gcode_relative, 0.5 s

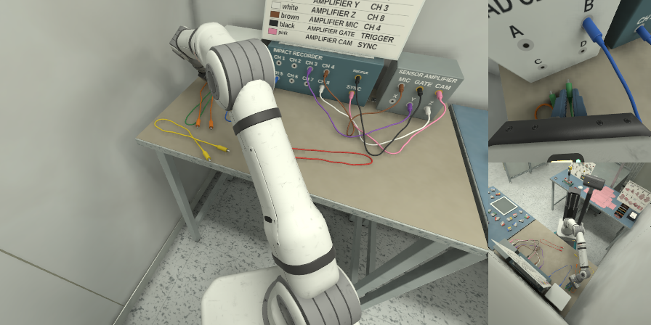R 786 72 25, 38 -49 -78, -78 -62 0, 11. Base. Head -10 49. Camera 1 137 475, 64 -11 -76, -17 -98 0

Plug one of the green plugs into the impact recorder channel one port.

G91 G1 X-77.2 Y-3.3 Z67.9 A3.3 B2.7 C4.7 S0.0
